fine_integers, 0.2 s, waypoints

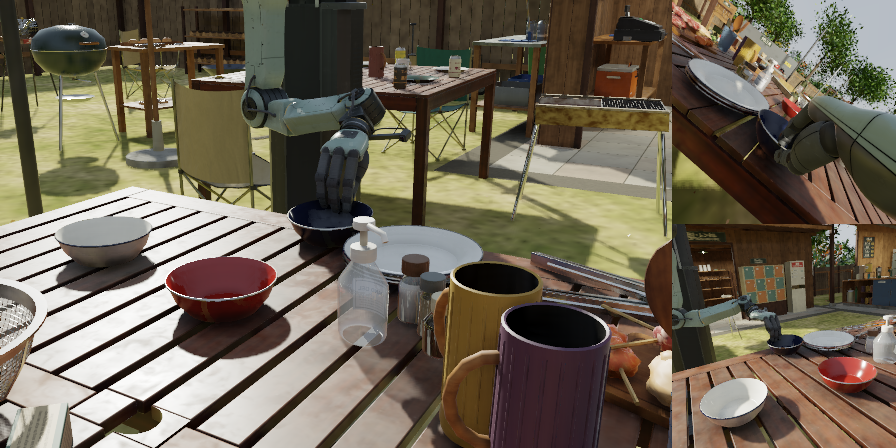R 367 365 48, 42 9 -90, 88 19 43, 0, tips 20 49 147, 27 65 149, 5 63 150, -16 73 145. Camera 1464 970 421, -83 -47 -31, -50 87 0
36682,36543,4776,17682,21911,4965,0,2002,4871,14724,2703,6509,14930,499,6289,14963,-1585,7315,14460

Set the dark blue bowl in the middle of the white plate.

36704,36549,7773,17807,21802,5010,0,2357,7774,13308,2621,4750,14152,602,5175,14402,-1575,7137,14346
